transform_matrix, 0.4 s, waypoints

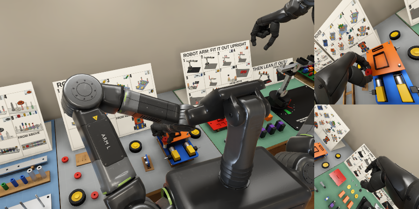R 461 -351 409, 0 0 -100, 91 42 1, 17, tips 15 24 124, 15 69 126, 6 44 74, -10 40 66, -21 40 59. L 383 43 104, 0 0 -100, -94 -35 0, 18, tips 16 -28 125, 24 -60 126, 6 -61 125, -10 -42 56, -21 -42 51. Base. Camera -156 249 758, 73 -23 -64, -30 -95 0
right matrix: -0.422 0.907 0.004 0.461 0.907 0.422 0.005 -0.351 0.002 0.006 -1.000 0.409; gripper: 0.017; thumb: 0.015 0.024 0.124; index: 0.015 0.069 0.126; middle: 0.006 0.044 0.074; ring: -0.010 0.040 0.066; little: -0.021 0.040 0.059
left matrix: 0.346 -0.938 -0.002 0.383 -0.938 -0.346 -0.004 0.043 0.003 0.003 -1.000 0.104; gripper: 0.018; thumb: 0.016 -0.028 0.125; index: 0.024 -0.060 0.126; middle: 0.006 -0.061 0.125; ring: -0.010 -0.042 0.056; little: -0.021 -0.042 0.051
base: 0.000 0.000 0.000

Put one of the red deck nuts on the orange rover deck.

right matrix: -0.422 0.907 0.004 0.461 0.907 0.422 0.003 -0.351 0.001 0.005 -1.000 0.409; gripper: 0.018; thumb: 0.016 0.024 0.125; index: 0.015 0.068 0.125; little: -0.021 0.039 0.060
left matrix: -0.238 -0.971 0.001 0.383 -0.971 0.238 0.001 0.043 -0.001 -0.001 -1.000 0.104; gripper: 0.003; thumb: 0.015 -0.039 0.122; index: 0.023 -0.055 0.124; middle: 0.006 -0.057 0.123; ring: -0.011 -0.042 0.056; little: -0.021 -0.041 0.052
